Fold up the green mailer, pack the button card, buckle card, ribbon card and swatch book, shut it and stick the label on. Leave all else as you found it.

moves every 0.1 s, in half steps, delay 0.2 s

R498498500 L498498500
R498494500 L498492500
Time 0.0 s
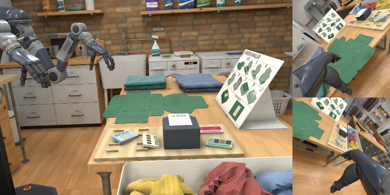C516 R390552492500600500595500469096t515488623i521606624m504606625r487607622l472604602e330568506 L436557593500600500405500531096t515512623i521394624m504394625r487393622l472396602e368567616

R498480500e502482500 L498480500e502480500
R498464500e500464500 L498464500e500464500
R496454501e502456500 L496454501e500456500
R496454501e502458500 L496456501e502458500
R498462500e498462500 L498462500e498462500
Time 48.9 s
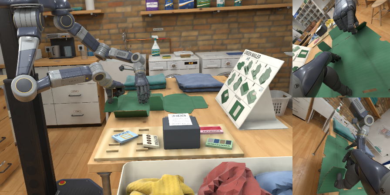C516 R455596571509598519541479589024t517520606i516575607m506543574r490540566l479539560e376558499 L486603598502600496488504599096t515514622i521394624m504393626r487393622l472396602e426544675

hold
hold
hold
Lt504494502
Rt500499501
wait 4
Rt499500499
Lt504494501
hold
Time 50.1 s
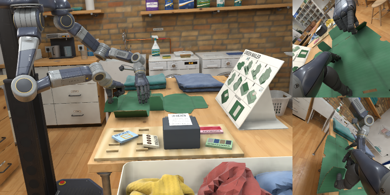C516 R455596571509598519541479589025t517519607i516575607m506543574r490540566l479539560e376558499 L486603598502600496488504599096t515514622i521394624m504394625r487393622l472396602e427544675

hold
Rt501500500 Lt504494502
Rt502500500
hold
R502500500t502500500 Lt504493502
hold
R502490500502500500500t500500501 L494512501t504494501
R502472498504500499500 L496486501503500504500
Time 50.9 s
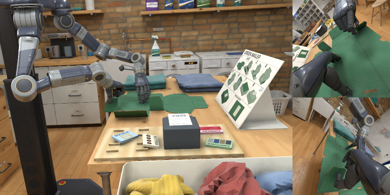C516 R455596571509598519541479589025t518519606i516575607m506543574r490540566l479539560e376558499 L486604598502600496488504599096t515515622i521394624m504394625r487393622l472396602e426544675

R499460496504502499500t498501500 L500462500t503496501
R496456499504502497500 L502442500502500502500t499501501m500500499
R494444499505502497500t499500500 L496428503t497503500m502499499e519468515
R494428499507502496500 L496416503502502500500e522462516
R494440499 L498436502e518470511
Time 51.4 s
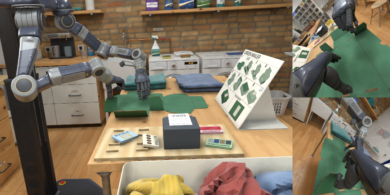C516 R456588571510597522542476588024t517519606i516575607m506543574r490540566l479539560e376557498 L486597598500600498489502599096t518509623i521394624m502395626r487393622l472396602e428541676

L500474500500502502500t499501500e511486502
R500498500
L498500500
hold
hold
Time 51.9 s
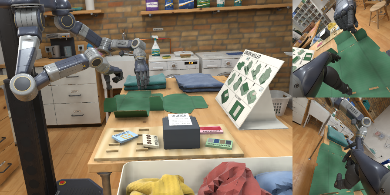C516 R455577571512596525542472586025t517519607i516575607m506543574r490540566l479539560e377556496 L486584598499600499490501600096t515512623i521394624m504394626r487393622l472396602e431535679

hold
R496500501
R494498501 L496500499
hold
hold
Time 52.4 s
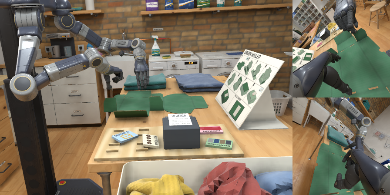C516 R455577571512596525542473586025t517519607i516575607m506543574r490540566l479539560e377556496 L486584599499600499490501600096t515512623i521394624m504394626r487393622l472396602e431535679

hold
Rt500500501i500501503
Rt501496508i500507510m500501511r500499505l501499501
Rt503486515i501519516m499512532r499501525l502497513
Rt499476515i503524513m498540546r497527549l499509538
Rt498475508i504518506m498558536r496559547l493541546
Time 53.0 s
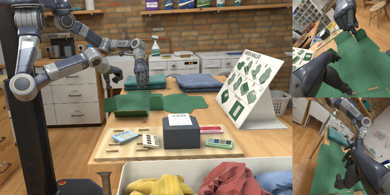C516 R454577571512596525542473586031t517516612i516580616m506543582r490539570l479538561e376556496 L485584598499600499490501600096t515512623i521394624m504394626r487393622l472396602e431535679

Rt499484501i502507500m499548515r499557526l491565526
Rt499493499i502504499m500522501r501532505l492551503
Rt499498499m500508499r501515498l500521495
Rr500509498l502507497
R519504494498496500500t499508501i501492501m500491500r499495499l502480504
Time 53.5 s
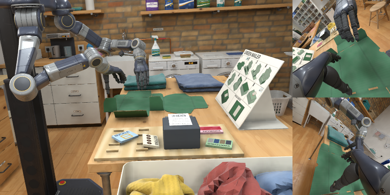C516 R454577571512596525542473586096t516489623i520603625m504603625r488599623l470599605e376556496 L485584598499600499490501600096t515512623i521394624m504394626r487393622l472396602e431535679

R556508483492488502500t499517501i500488501m500487500r500489500l500495503
R581510476488482502500t500516501i500487500m500488500r500489500l500497502
R591510474486482503500t500513500i500490499m500488500r500489500l500495501
R591510474488484502500t500513500i500488500m500488500r500489500l501490501e607448487
R587508475488482502500t500514500i500487500m500488500r500489500l500488500e602446498
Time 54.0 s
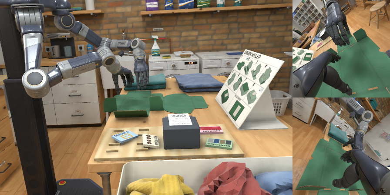C516 R468579567508598519534479592071t515505624i521591625m504592625r488593622l472592608e390552493 L485584598499600499490501600096t515512623i521394624m504394626r487393622l472396602e431535679

R585506475488482502500t500511500i500487500m500488500r500489500l500490500e598446511
R587506475486482503500t500502500i500498500m500499500r500493500l500497500e595446526
R589508474486484501500t501513497i500494499m500496499r500493500l500497500e591444539
R589512474488484500500t500499500i500499500m500499500e590442552
R577526477488486502500t501510498i500492499m500495499
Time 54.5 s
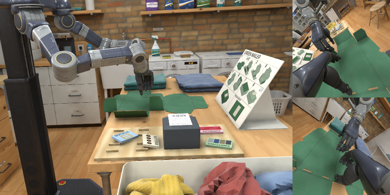C516 R493581559502600508517492598042t515519624i521576625m504577625r488576622l473577609e419537495 L485584598499600499490501600096t515512623i521394624m504394626r487393622l472396602e431535679

R556548483490488502500t499496501i500499500m500498500
R531560490t500507499i500497500m500498500
R509558494498498498500t499495501i500502501m500499501
R497554495t500496501
R493550497
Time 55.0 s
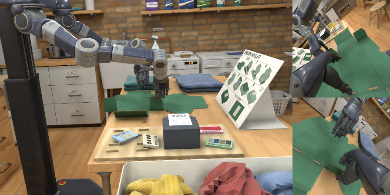C516 R509593555500600501507499600030t515527623i521570625m504573625r488573622l472575609e437527511 L486584598499600499490501600096t515512623i521394624m504394626r487393622l472396602e431535679

R496536499
R496516499
R496502501
hold
hold
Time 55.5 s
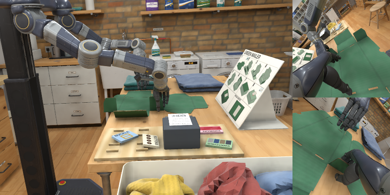C516 R509602554500600500506500600035t515522624i521572626m504572625r488573622l472575609e438529518 L485584598499600499490501600096t515512623i521394624m504394626r487393622l472396602e431535679

R496498499
Rt500504500i500495500m500496500r500495500l500496500
Rt500505500m500495500r500494500l500495500
Rt500505500i500494500m500495500r500494500l500495500
Rt500505500i500494500m500495500r500494500l500495500
Rt500504500i500494500m500495500r500494500l500495500
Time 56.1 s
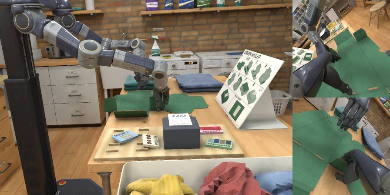C516 R509602554500600500506500600027t515526624i521567626m504568625r488568622l472571609e438529518 L485584598499600499490501600096t515512623i521394624m504394626r487393622l472396602e431535679

Rt500504500i500494500m500495500r500494500l500495500
Rt500504500i500494500m500495500r500494500l500495500
Rt500505500i500494500m500495500r500494500l500495500
Rt500505500i500494500m500495500r500494499l500495500
Rt500505500i500494500m500494500r500494499l500495500
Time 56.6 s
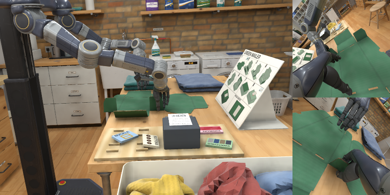C516 R509602554500600500506500600012t515532624i521558626m504560626r488558622l472563609e438529518 L485584598499600499490501600096t515512623i521394624m504394626r487393622l472396602e431535679

Rt500505500i500495500m500494500l501495500
Rt500505500m500494500l501495500
Rt500507498i500494498m500499499r500495500l500492500
Rt501518492i499489495m500498497
Rt503527487i499485493m501495496r501496499
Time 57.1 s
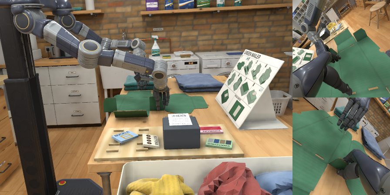C516 R509602554500600500507500600000t515537625i521552626m504552626r488552621l473555609e438529518 L485584598499600499490501600096t515512623i521394624m504394626r487393622l472396602e431535679

Rt503528486r501496498
Rt503530486i496485493m500495498
Rt501530487r500499499
Rr500498499
R496496501
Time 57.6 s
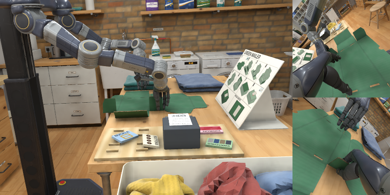C516 R509602554500600500507500600000t517537624i524549625m504551624r488548621l472549609e438529518 L485584598499600499490501600096t515512623i521394624m504394626r487393622l472396602e431535679

R496494501
hold
R494496499
hold
hold
R501498485500502500500
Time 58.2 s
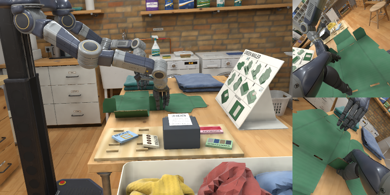C516 R509602554500600500507500600000t516537625i524549625m504551624r487548621l472549609e438530517 L485584598499600499490501600096t515512623i521394624m504394626r487393622l472396602e431535679

R506498468
R510496455500506500500
R512496449500512500500
R509498451500514500500
R503498465500512500500
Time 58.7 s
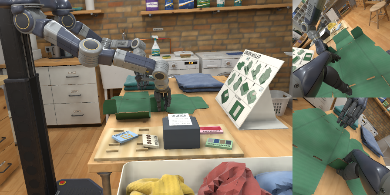C516 R511602548500600500509500600000t516537625i524548625m504551624r487548621l472549609e439528518 L485584598499600499490501600096t515512623i521394624m504394626r487393622l472396602e431535679

R500496480t503530486m501494497r501497499
hold
hold
hold
hold
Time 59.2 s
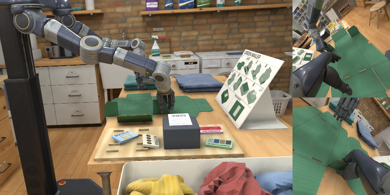C516 R513602540500600501517499598000t515537625i524548625m504552624r487548621l472549609e441525518 L485584598499600499490501600096t515512623i521394624m504394626r487393622l472396602e431535679

Rt504530486i496486493r501496498
R492496502
hold
Rt504530486i499486494m500493497
hold
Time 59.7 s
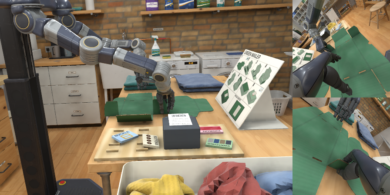C516 R513602540500600500517500599000t516538624i520550625m504552624r487548621l472549609e440526518 L485584598499600499490501600096t515512623i521394624m504394626r487393622l472396602e431535679

Ri497484493
Rt501523491i492486494m501494498r500499499
Rt500508497i497495498m500498499r500501500
Rt500499500i501501500m500501500r500502501l500501500
Rt500499500i500503501m500503500r500503501l500503500
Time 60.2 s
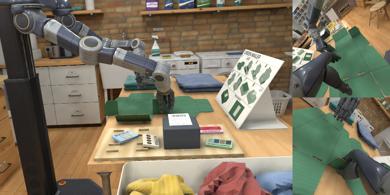C516 R513602540500600500517500599000t517537625i527549625m504552625r488546620l472549609e440526517 L485584598499600499490501600096t515512623i521394624m504394626r487393622l472396602e431535679

Rt500498500i502507502m500504500r500504500l500504500
Rt500498499m500505500r500504500l500505500
Rt499490499i499516499m500512500r500517501l500515500
Rt498486500i498519500m500513500r500521501l500519500
Rt499490500i496516498m500512500l500513500
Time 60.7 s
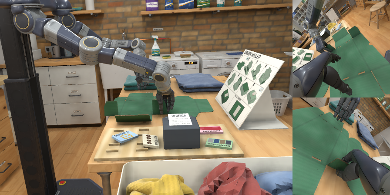C516 R513602540500600500517500599007t517533624i527554627m504557625r488551621l472555609e440526517 L485584598499600499490501600096t515512623i521394624m504394626r487393622l472396602e431535679

Rt499496500i497508499r500509500l501509500
Ri497502500
Ri498500500
hold
hold
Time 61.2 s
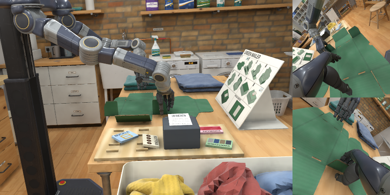C516 R513602540500600500517500599035t515522624i522572626m504572625r488573622l473574609e440526517 L485584598499600499490501600096t515512623i521394624m504394626r487393622l472396602e431535679

R494490501
R496454501
R494416501e480490439
R494398499e484476442
R492400500500502500500e492472459
R494434501
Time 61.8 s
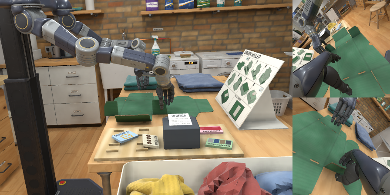C516 R513592540500600500517500598035t515522624i521572625m504572625r488573622l473574609e437525509 L485584598499600499490501600096t515512623i521394624m504394626r487393622l472396602e431536679

R496478503
R498498502
hold
hold
hold
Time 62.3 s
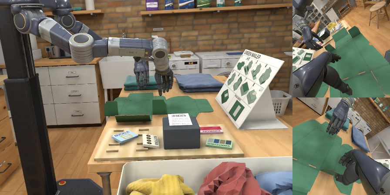C516 R512579540500600500518500598035t515522624i521572625m504572625r488573622l473574609e436522503 L485584598499600499490501600096t515512623i521394624m504394626r487393622l472396602e431535679

hold
R500498500
hold
hold
hold
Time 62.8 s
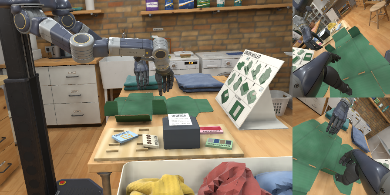C516 R513579540500600500518500598035t515522624i521572625m504572625r488573622l473574609e436522503 L485584598499600499490501600096t515512623i521394624m504394626r487393622l472396602e431535679

hold
Li499500500m500505500r500501500
Li498500500m500525496r500518501l500505503
Li496500500m501551478r501548490l503533506
Li495500500m502552455r502561461l507560489
Lm501531460r502541450l507555459
Lr501515463l502526455
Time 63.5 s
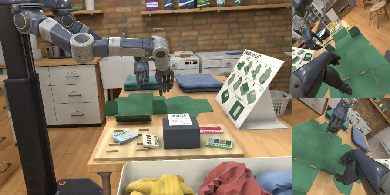C516 R513579540500600500518500598035t515522624i521572625m504572625r488573622l473574609e436522503 L485584598499600499490501600087t515512623i519394624m505425619r488418621l473408608e431535679

Lm501502493r501502486l501504474
Lm501501494l500499491
R493498504t500497500i500504500m500504501r500503500l500503500 L500500502500498500500t500497501i500503501r500500495l501500496
R467502519t500488500i500512500m500512501r500511500l500512500 L524504516500494500500t500489501i500512501
R438508535500502500500t500480500i500519500m500518500r500518500l500519498 L551506533498490498500t500489501i500512501
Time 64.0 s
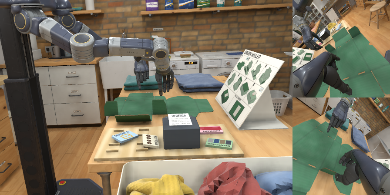C516 R513579540500600500518500598035t515522624i521572625m504572625r488573622l473574609e436522503 L485584598499600499490501600071t515512623i515396624m506457577r490460571l479461562e431535679

R419510547502504500500t500476500i500524500m500523500r500520500l500521495 L569508539498486498500t500489500i500510496r500500499
R412510552504506499500t500478499i500522499m500523500r500523500l500515494e440544463 L578508542498484498500t500491495i500510488
R413518554504506499500t500486498 L582510543496484499500t500489489i501512483
R419530553502504500500l499506497 L584514543496484499500t501488484i501510487
R439554541502502500500 L571530537498486498500t500490487i500503494
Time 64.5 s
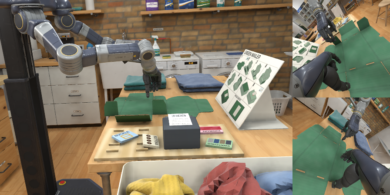C516 R497581550501600501521499598091t515494625i521601625m504600626r488599622l473599605e423532494 L500586606499600498480502598045t515496624i515415621m507457574r490460567l479461560e434534677

R469582520t500499500e474538515 L548558527500490498500t500495493i500502499
R489586506e490528520 L527568515500494498500t500497497
R496568501e496520519 L507556507t500498499i500501499
R496542501500500500500 L498534502t500495499i500504499m500500499r500500498l500500499
L494512501502500498500t500499500i500502500m500499500r500500499l500499500
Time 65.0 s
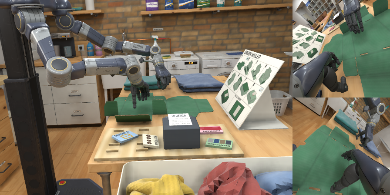C516 R484598558501600502523497597096t515488623i521605624m504606626r488607622l472604602e413543495 L517598615500600495469505595027t516482607i516425608m507457574r490460567l479461560e440533666

R496502499 Li500500501l500500501
Li500498500m500500501r500500501l500500501
R498502500t501500500
hold
hold
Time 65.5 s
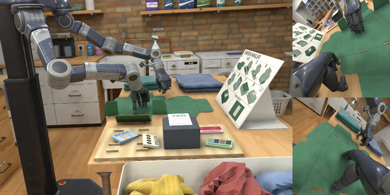C516 R484603558501600503523497597096t514488623i521605624m504606625r488607622l472604602e412545496 L517602615501600495469505595024t516481606i516425608m507456574r490460566l479461560e440534665

L500496500
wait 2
Rt502501501
hold
Rm500500499
hold
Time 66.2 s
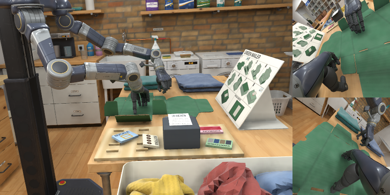C516 R484603558501600503523497597096t515487623i521605624m504606625r488607622l472604602e412545496 L518602615501600495469505595025t516481606i517425607m507457575r490460566l479461560e440534664

R498508500
R496512501
R496516499m500500501
R496520499t502503501
R498524498
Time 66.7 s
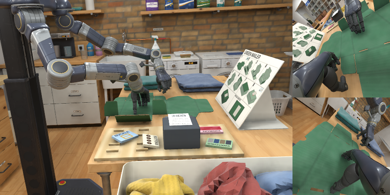C516 R484603559501600503523497597096t515486622i521605624m504606624r488607622l472604602e412545497 L517602615501600495469505595025t516481606i517425607m507457575r490460566l479461560e440534664

R496526499m500501502
R496526499498500502500t501505502m499501502
hold
Rt501506502m499502502
hold
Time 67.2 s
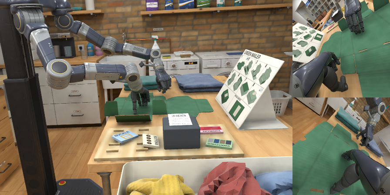C516 R484603559502600503524496597096t515485622i521605624m505605624r488607622l472604602e412545497 L517602615501600495469505595025t516481606i517425607m507457575r490460566l479461560e440534664

Rt501506502m498502502 L500502500
R496528499 L502518500
Rt501507502m498503501 L502532502
L502528502
R496530499 L502518500
R496528499t501508502m497503501 L502508500
